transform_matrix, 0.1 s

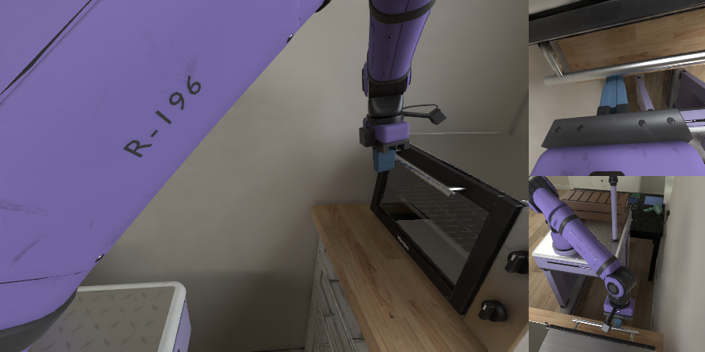R 781 405 1136, 20 0 -98, 0 -100 0, 0. Camera 470 -91 1355, 8 90 -43, 100 -8 1
matrix: 0.979 0.000 0.204 0.781 0.000 -1.000 0.001 0.405 0.204 -0.001 -0.979 1.136; gripper: 0.000

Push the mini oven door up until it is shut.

matrix: 0.979 0.001 0.203 0.783 0.001 -1.000 0.002 0.406 0.203 -0.002 -0.979 1.137; gripper: 0.001
